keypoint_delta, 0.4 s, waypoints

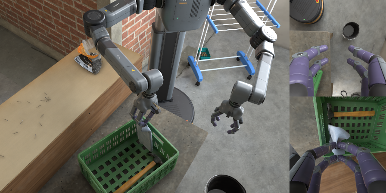R 56 1100 791, -11 99 -8, -75 -14 -65, 0, tips 22 -11 175, 22 8 174, -22 9 174, -22 -10 174. L 490 1153 818, 0 100 0, 85 0 -53, 59, tips 22 40 176, 22 -39 176, -22 -39 176, -22 39 176. Camera 1354, 5 76 65, 100 -7 0

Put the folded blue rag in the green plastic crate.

R396574412491498490491496490t500511495i500487494m500487494r500514494 L500500500504500498496500503i500500500m500500500r500500500
